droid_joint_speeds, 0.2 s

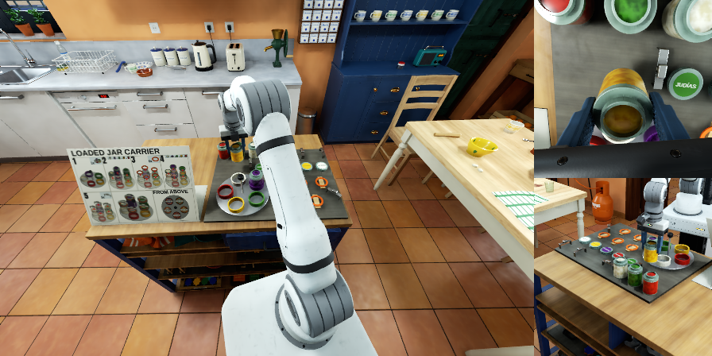R joints -5 42 76 0 62 8, 699 59 133, 0 0 -100, -6 -100 0, 55. Torso joints 555. Camera 0 127 686, 65 -20 -73, -29 -96 0

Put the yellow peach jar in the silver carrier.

[0.00, -0.01, 0.00, 0.00, 0.01, 0.00, 0.59, 0.000]
